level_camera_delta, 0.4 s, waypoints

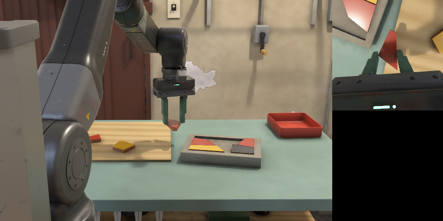R 20 358 1148, 0 100 0, -95 0 -30, 40. Base. Camera 436, 0 28 96, 100 1 0

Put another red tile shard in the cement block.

R589507441501497500494 B500500500
